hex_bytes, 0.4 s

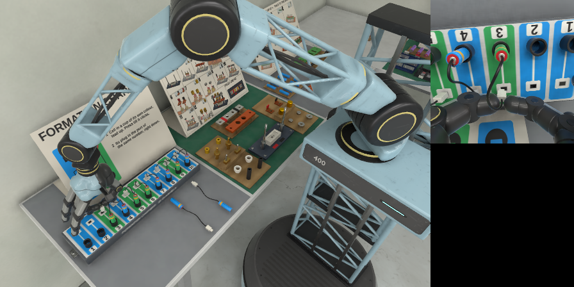R -348 851 582, -5 100 0, -74 -4 -67, 4, tips 0 -16 158, 30 100 173, 0 12 160, -30 100 173. Base. Camera 915, 0 70 71, 100 -1 0

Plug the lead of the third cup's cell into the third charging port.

8078328197FB80B66DFFC800800800800800800800800800800800800800800800
